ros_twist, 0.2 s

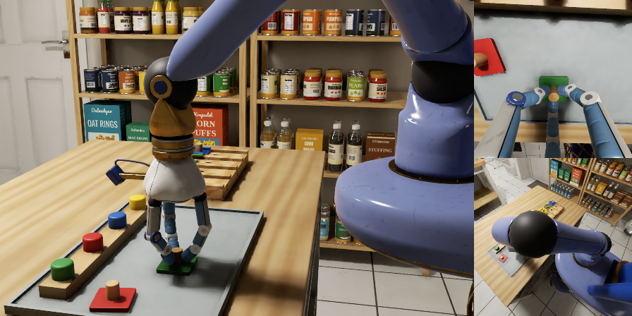R 459 232 36, 0 0 -100, -47 -88 0, 14, tips 0 -14 148, 14 8 148, -13 8 148. Base. Camera 227 916 384, 19 -94 -27, -98 -20 0

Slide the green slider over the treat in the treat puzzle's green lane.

twist: {linear: {x: 0.000, y: 0.001, z: 0.059}, angular: {x: 0.00, y: 0.00, z: 0.00}}
gripper: {position: 0.001}
thumb: {thumb_x: 0.000, thumb_y: 0.059, thumb_z: -0.037}
index: {index_x: -0.072, index_y: -0.046, index_z: -0.052}
middle: {middle_x: 0.073, middle_y: -0.046, middle_z: -0.052}
cmd_vel: {linear: {x: 0.000, y: 0.000}, angular: {z: 0.00}}
